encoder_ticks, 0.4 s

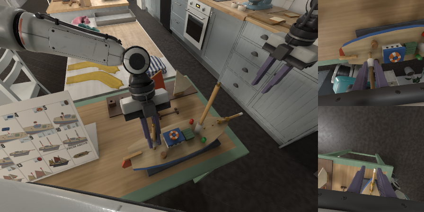R joints 111 38 -115 68 -70 85 -96, 573 -304 239, 1 1 -100, -85 -52 -1, 36. L joints 106 30 -115 109 124 -65 96, 321 58 166, -35 -21 -91, 51 -86 0, 18. Torso joints 408. Base. Head 9 51. Camera 145 12 572, 62 10 -77, 16 -99 0
3307,2478,737,2817,1251,3013,956,36,3256,2387,739,3289,3462,1304,3135,18,408,0,0,2048,2155,2625

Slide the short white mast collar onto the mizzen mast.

3307,2478,736,2817,1251,3012,956,36,3257,2383,726,3287,3464,1316,3129,13,409,0,0,2048,2155,2625
